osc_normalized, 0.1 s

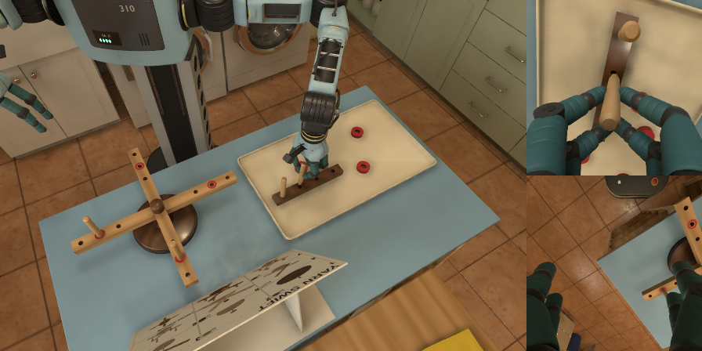R 411 -157 1106, 0 0 -100, 0 100 0, 112, tips 19 -66 131, 19 66 131, -19 66 131, -19 -66 131. L 350 487 898, 0 0 -100, -70 -71 0, 7, tips 19 10 130, 19 -13 131, -19 -5 130, -19 5 130. Base. Camera 903 401 1689, -55 -3 -83, -6 100 1

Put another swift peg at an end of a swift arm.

[0.000, 0.000, 0.000, 0.000, 0.000, 0.000, -1.00, 0.000, 0.000, 0.000, 0.000, 0.000, 0.000, 0.000, 0.000, 0.000, 0.000, 0.000, 0.000, 0.000, 0.000, 0.019, 0.000, 0.000, 0.000, 1.00, 0.000, 0.000, 0.000, 0.000, 0.000, 0.000, 0.000, 0.000, 0.000, 0.000, 0.000, 0.000, 0.000, 0.000, 0.000]
